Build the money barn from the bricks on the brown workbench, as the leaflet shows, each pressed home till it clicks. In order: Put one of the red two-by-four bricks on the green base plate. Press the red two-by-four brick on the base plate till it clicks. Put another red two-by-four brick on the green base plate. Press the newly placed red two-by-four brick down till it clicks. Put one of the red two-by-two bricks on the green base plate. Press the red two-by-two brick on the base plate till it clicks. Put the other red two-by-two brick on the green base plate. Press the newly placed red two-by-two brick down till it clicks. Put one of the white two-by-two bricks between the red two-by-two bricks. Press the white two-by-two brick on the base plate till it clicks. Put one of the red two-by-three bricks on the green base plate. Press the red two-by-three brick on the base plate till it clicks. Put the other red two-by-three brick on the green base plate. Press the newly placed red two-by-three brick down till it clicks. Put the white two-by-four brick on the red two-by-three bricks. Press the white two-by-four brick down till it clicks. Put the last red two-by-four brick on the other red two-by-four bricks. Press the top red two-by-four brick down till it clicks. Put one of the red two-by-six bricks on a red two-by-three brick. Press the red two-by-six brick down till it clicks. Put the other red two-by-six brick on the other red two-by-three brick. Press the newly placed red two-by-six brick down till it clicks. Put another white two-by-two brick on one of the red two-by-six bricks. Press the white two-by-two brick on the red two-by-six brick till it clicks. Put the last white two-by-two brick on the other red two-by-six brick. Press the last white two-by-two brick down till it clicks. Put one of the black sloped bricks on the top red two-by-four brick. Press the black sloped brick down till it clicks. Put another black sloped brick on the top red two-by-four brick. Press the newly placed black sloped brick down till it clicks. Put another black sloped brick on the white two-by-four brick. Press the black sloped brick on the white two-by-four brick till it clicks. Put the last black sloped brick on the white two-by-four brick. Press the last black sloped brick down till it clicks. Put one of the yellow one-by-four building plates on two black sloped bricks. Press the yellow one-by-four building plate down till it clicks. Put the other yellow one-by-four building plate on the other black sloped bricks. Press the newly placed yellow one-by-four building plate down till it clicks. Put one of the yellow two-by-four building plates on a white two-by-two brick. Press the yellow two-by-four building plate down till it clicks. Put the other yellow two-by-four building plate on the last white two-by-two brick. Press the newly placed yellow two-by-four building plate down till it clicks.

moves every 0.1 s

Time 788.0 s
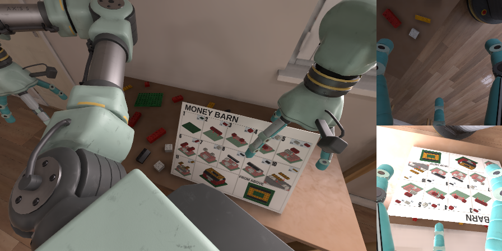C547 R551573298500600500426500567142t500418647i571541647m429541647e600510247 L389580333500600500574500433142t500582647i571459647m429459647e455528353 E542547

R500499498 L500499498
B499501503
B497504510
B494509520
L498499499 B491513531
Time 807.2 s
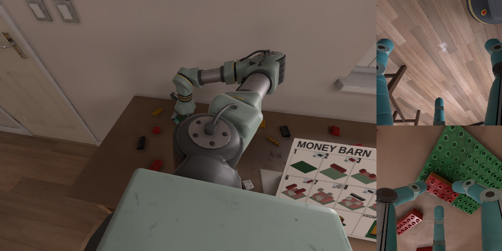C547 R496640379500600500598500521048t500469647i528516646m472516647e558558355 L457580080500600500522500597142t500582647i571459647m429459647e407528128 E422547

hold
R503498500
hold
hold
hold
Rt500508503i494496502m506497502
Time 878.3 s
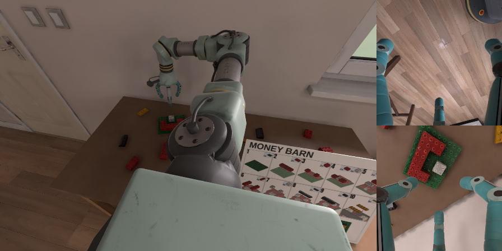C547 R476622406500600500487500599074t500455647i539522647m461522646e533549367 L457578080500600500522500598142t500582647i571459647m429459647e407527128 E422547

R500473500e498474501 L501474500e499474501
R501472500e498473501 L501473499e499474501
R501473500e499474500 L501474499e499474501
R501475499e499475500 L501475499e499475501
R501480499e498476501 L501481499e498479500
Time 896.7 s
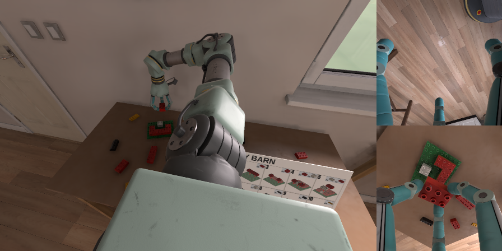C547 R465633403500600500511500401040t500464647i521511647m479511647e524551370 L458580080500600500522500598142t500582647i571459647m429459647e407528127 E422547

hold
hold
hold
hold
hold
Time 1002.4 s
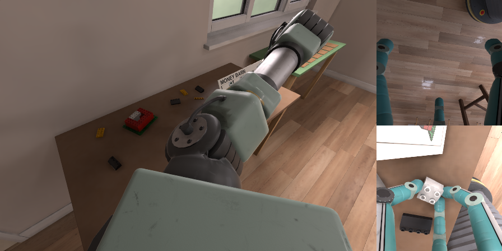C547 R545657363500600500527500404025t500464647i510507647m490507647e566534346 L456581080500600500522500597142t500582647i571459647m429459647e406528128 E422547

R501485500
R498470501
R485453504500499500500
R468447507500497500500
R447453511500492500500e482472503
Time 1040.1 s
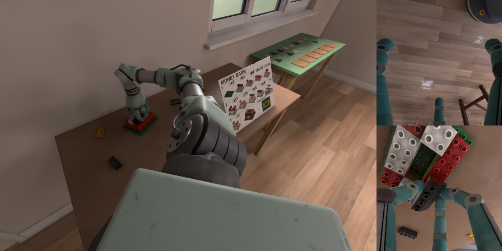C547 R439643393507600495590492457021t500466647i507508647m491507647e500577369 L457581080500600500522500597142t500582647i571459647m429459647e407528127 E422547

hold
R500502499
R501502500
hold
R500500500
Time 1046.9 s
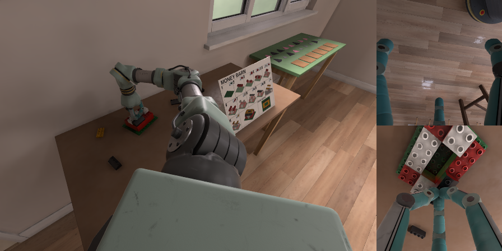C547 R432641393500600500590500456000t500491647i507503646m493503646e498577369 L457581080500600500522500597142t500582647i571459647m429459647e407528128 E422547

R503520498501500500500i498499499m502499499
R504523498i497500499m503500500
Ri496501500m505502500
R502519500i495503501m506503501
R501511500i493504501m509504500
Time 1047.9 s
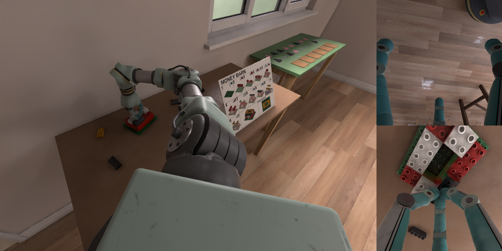C547 R432641393500600500590500456000t500492647i506504647m494504647e498577369 L457581080500600500522500597142t500582647i571459647m429459647e407528128 E422547

hold
hold
R500491496500501500500t500492500i508505501m492505501
R498481491500504500500t500487500i515509501m485510501
R493475476500513500500t500481500i520512501m479512501
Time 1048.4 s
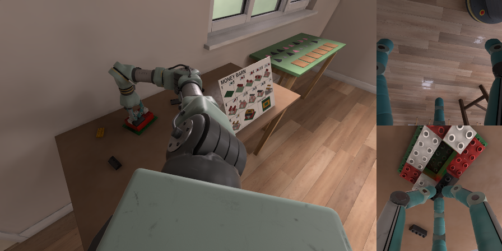C547 R432639391500600500589500454019t500482647i515509647m485509647e499577369 L457581080500600500522500597142t500582647i571459647m429459647e407528127 E422547

R488476461500524500500t500483500i516509500m484509500e494503499
R483482447500536500500e489511496
R480488440500545500500e483516494
R478494437500551500500e479514493
R478499436499553500500e475513492
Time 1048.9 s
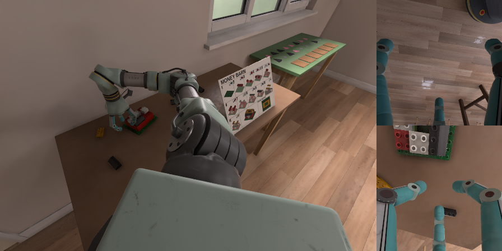C547 R424633369500600501551501414048t500468647i528516647m472516647e495579368 L457581080500600500522500597142t500582647i571459647m429459647e407528128 E422547

R478503436499554501500e473510492
R479507437499554500500e470509491
R480512439500554500500e468511489
R481516442500553500500e467512487
R483521450500552500500e471512487
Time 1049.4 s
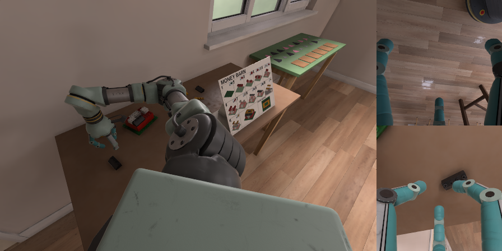C547 R415638344500600501478501403048t500468647i528516647m472516647e483584364 L457581080500600500522500597142t500582647i571459647m429459647e407528128 E422547

R486524460499549501500e476513487
R492525473499540501500e484514489
R496523484499529501500e491512492
R499516493500516500500e494507495
hold
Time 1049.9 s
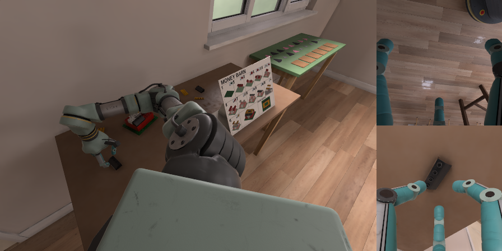C547 R411647335500600500436500423048t500468647i528516647m472516647e477588360 L457581080500600500522500597142t500582647i571459647m429459647e407528128 E422547

hold
hold
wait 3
R502499501
hold
R501499501
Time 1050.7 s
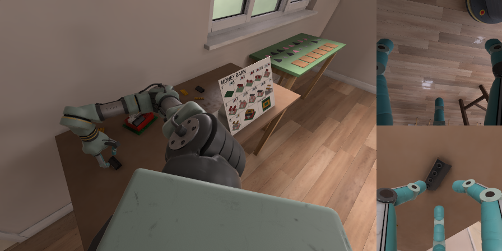C547 R411647335500600500436500424048t500468647i528516647m472516647e477588360 L457581080500600500522500597142t500582647i571459647m429459647e407528128 E422547

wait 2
R501499500
hold
Rt500487500i492495500m508496500
hold
Ri493496500
hold
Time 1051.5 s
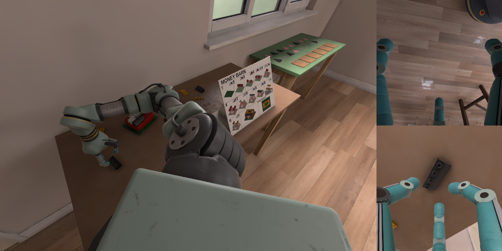C547 R411647335500600500436500424046t500456647i521512647m479512647e477588360 L457581080500600500522500597142t500582647i571459647m429459647e407528128 E422547

hold
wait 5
R501503500
R501509500
R501517500
R501523500
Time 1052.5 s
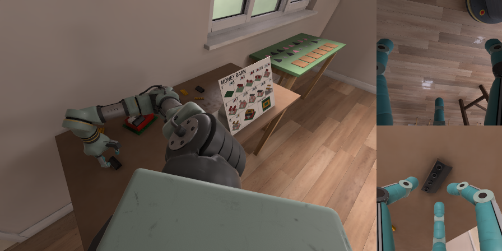C547 R411651335500600500436500424045t500455647i520511647m480512647e477590360 L457581080500600500522500597142t500582647i571459647m429459647e407528128 E422547

R501523500
R502520500
R501512500
hold
hold
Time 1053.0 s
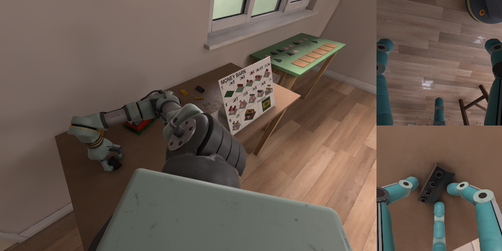C547 R411658335500600500436500424045t500455647i520511647m480512647e478594358 L457581080500600500522500597142t500582647i571459647m429459647e407528128 E422547

hold
Rt500510500i493496500m507496500
Rt500511500i493496501m506496501
Rt500509500i493496501m507496501
Ri494497500m506496500
Rt500503500i493496498m505497499
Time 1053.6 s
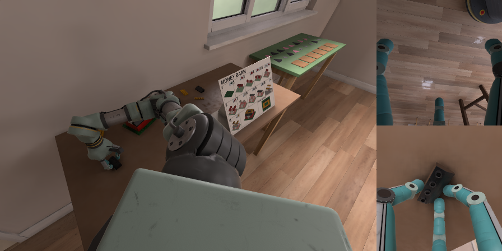C547 R411657335500600500436500424028t500465647i513508648m487508648e478594358 L457581080500600500522500597142t500582647i571459647m429459647e407528128 E422547

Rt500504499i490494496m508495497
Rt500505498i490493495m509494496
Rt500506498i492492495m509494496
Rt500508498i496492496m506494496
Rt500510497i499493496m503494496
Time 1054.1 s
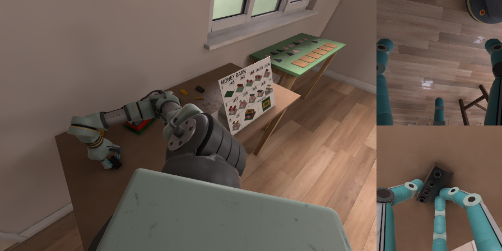C547 R411657335500600500436500424020t500464647i507506646m493506646e478594358 L457581080500600500522500597142t500582647i571459647m429459647e407528128 E422547

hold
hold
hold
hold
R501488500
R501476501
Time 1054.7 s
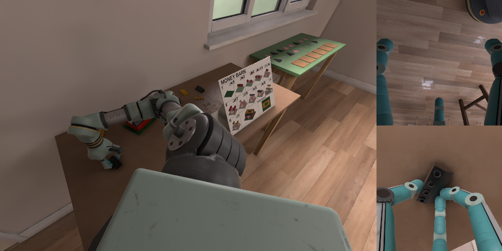C547 R411656335500600500436500424021t500464646i508506645m493506645e478593358 L457581080500600500522500597142t500582647i571459647m429459647e407528128 E422547

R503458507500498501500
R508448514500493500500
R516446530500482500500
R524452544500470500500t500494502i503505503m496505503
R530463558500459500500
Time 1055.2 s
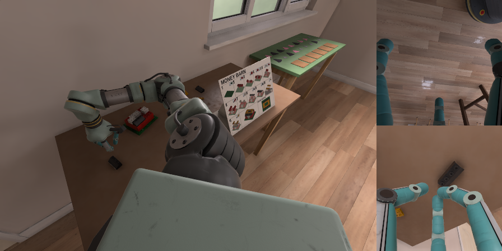C547 R416637345500600501454500411015t500471645i508502644m492502645e482581365 L457581080500600500522500597142t500582647i571459647m429459647e408528128 E422547

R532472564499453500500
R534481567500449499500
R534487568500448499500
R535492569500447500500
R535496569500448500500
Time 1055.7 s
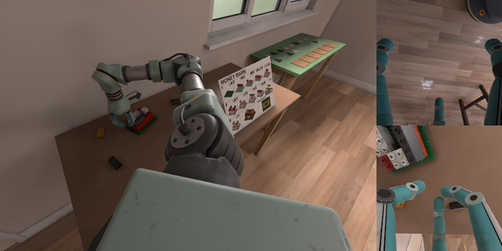C547 R430630373500600500524500403022t500467646i510505646m490506646e499567371 L457581080500600500522500597142t500582647i571459647m429459647e407528128 E422547

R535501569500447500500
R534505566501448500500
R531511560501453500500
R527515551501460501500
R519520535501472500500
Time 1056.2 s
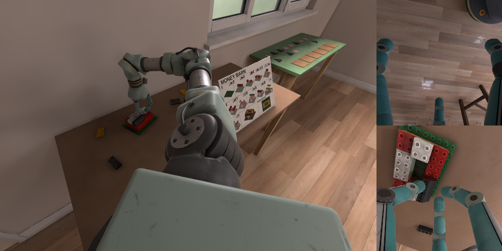C547 R443634398500600500579500439022t500467646i510505646m490506646e507563371 L457581080500600500522500597142t500582647i571459647m429459647e407528127 E422547

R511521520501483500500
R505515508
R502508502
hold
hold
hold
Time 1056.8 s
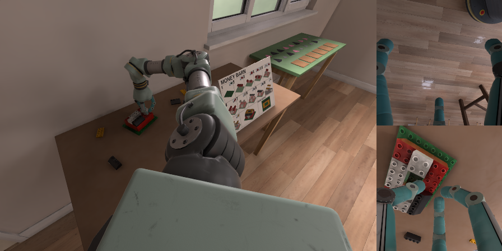C547 R445640401500600500585500447022t500467646i510505646m490506646e507564371 L457581080500600500522500597142t500582647i571459647m429459647e407528128 E422547

hold
hold
R500498498
hold
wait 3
R496489490500506501500t500502500i517510500m483510500
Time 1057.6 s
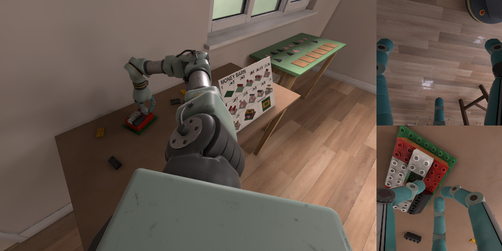C547 R445639401500600500585500447022t500467646i510505646m490506646e507564371 L457581080500600500522500597142t500582647i571459647m429459647e407528128 E422547

R491480479500513501500i517511500
R481475459500526500500t500501500i515509500m485509500
R473478442499537500500
R466485429499546500500
R463491423499551500500
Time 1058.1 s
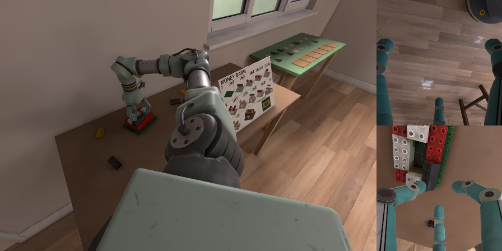C547 R436632385500600500560500420047t500468646i527516646m473516647e505564371 L457581080500600500522500597142t500582647i571459647m429459647e407528128 E422547

R462497422500553500500
R462503422499553500500
R463509423499553500500
R464514424499553500500
R467521430500552500500
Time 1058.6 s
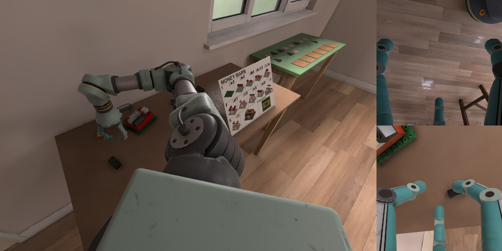C547 R420634353500600500489500401048t500468646i527516646m473516647e489574368 L457581080500600500522500597142t500582647i571459647m429459647e407528128 E422547

R471527439500550500500
R480532456500540500500
R488531473499529500500
R496522488500516500500
R499511496500508501500
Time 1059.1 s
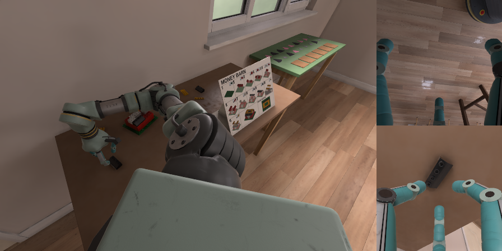C547 R412646336501600500439500420048t500468646i527516646m473516647e477588361 L457581080500600500522500597142t500582647i571459647m429459647e408528128 E422547

hold
hold
R501499500
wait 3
R501499501
hold
R501499501
hold
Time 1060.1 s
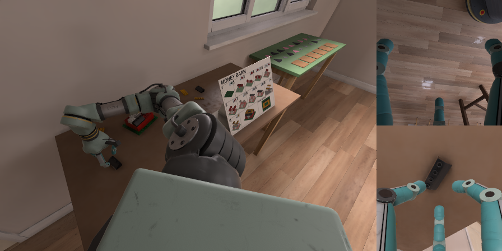C547 R411647335500600500438500422048t500468646i527516646m473516647e477589360 L457581080500600500522500597142t500582647i571459647m429459647e407528128 E422547

hold
Rt500487500i492496500m508495500
hold
hold
hold
hold
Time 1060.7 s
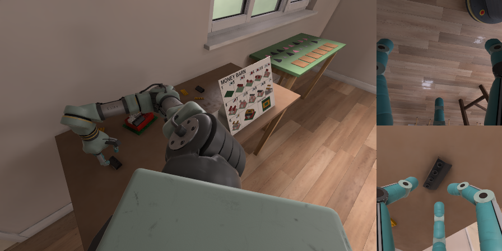C547 R411647335500600500438500422044t500455646i520512646m480511647e477589360 L457581080500600500522500597142t500582647i571459647m429459647e407528128 E422547

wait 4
R501504500
R501510500
R502518500
R501523500
R501524500
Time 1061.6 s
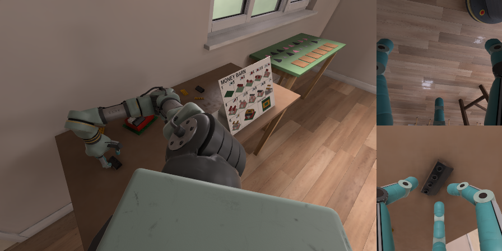C547 R411653335500600500438500422044t500455646i520512646m481511647e478591359 L457581080500600500522500597142t500582647i571459647m429459647e407528128 E422547

R501520500
R501512500
R501505500
hold
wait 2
Rt500511500i494496501m507496501
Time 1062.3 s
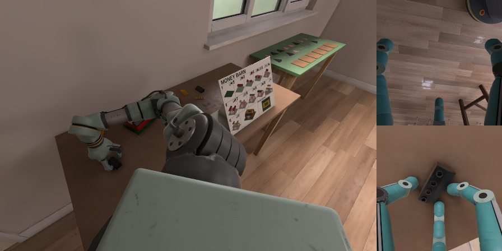C547 R411657335500600500438500422044t500455646i520512646m481511647e478594358 L457581080500600500522500597142t500582647i571459647m429459647e407528128 E422547

hold
Ri493496500m507496500
Ri494496499m506497499
Rt500503500i494497499m506497498
Rt500504500i492495498m507495497
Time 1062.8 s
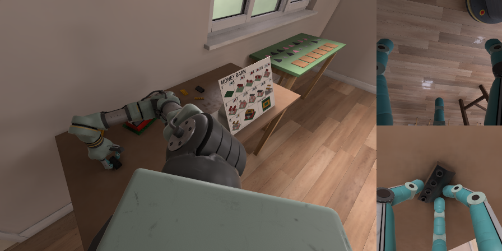C547 R411657335500600500438500422026t500465647i512508647m489507647e478594358 L457581080500600500522500597142t500582647i571459647m429459647e407528128 E422547

Rt500505500i491494497m507494497
Rt500507500i492493497m506493497
Rt500509499i495492497m504493497
Rt500511498i499493497m502493498
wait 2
R501489500
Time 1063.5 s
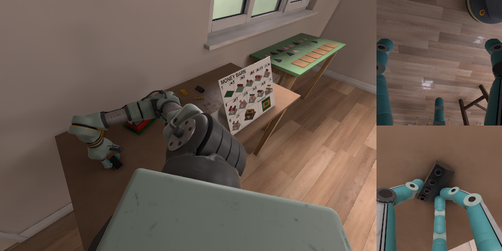C547 R411657335500600500438500422021t500464648i507506646m492506647e478594358 L457581080500600500522500597142t500582647i571459647m429459647e407528128 E422547

R502477501
R504459506500498500500
R508448514500493500500
R515446529500482500500
R523452544499471499500
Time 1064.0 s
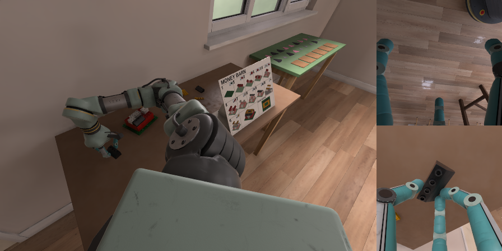C547 R414640341499600500447500415021t500464648i507506646m492506647e480585363 L457581080500600500522500597142t500582647i571459647m429459647e407528128 E422547

R529463557499461499500
R533472564499454499500
R534481567500450500500
R534486568500448500500
R535492569500448500500
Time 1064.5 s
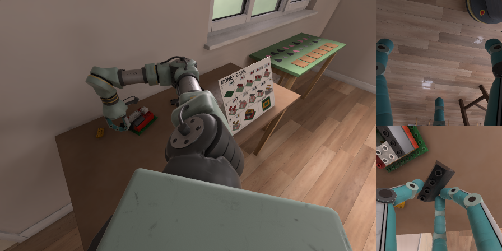C547 R427631367500600499511499401021t500464648i507506646m492506647e496569370 L457581080500600500522500597142t500582647i571459647m429459647e407528127 E422547

R535495569500448500500
R535501568501448501500
R534505566501449501500
R531511560501454501500
R527516551501461500500
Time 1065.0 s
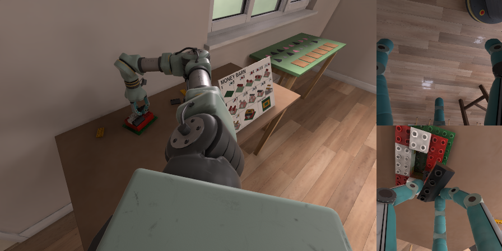C547 R441633394500600499573500431021t500464648i507506646m492506647e507563371 L457581080500600500522500597142t500582647i571459647m429459647e407528128 E422547

R518520535501473500500
R511521520501484500500
R505515508
R502507502500497500500
hold
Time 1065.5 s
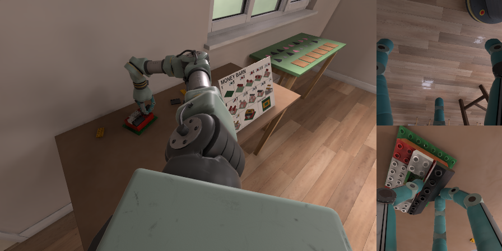C547 R445639401500600500585500447021t500464648i507506646m492506647e507564371 L457581080500600500522500597142t500582647i571459647m429459647e407528127 E422547

R501499499
hold
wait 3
R500498498
hold
hold
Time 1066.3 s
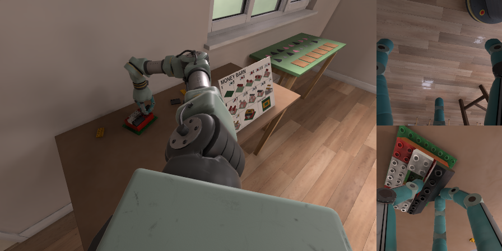C547 R445639401500600500585500447021t500464648i507506646m492506647e506565371 L457581080500600500522500597142t500582647i571459647m429459647e407528128 E422547

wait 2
R500499498500499500500
R500500497500498500500
R500506497
R500511498
R500513499
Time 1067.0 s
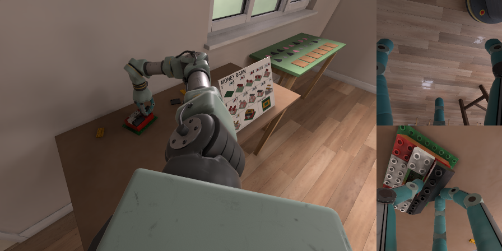C547 R444641400500600500586499449021t500464648i507506646m492506647e506565371 L457581080500600500522500597142t500582647i571459647m429459647e407528128 E422547

R499510499
R499505499
R499503499
R500502499
R501502499
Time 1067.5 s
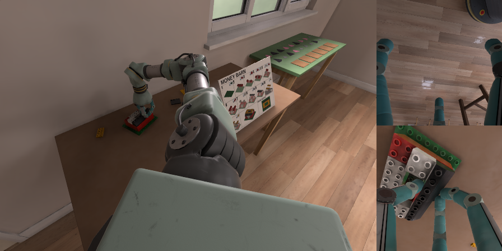C547 R444645400500600500586499449021t500464648i507506646m492506647e505567371 L457581080500600500522500597142t500582647i571459647m429459647e407528128 E422547

R500501499
hold
hold
R502500499
R502500500
hold
hold
R501499500
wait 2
R501503500
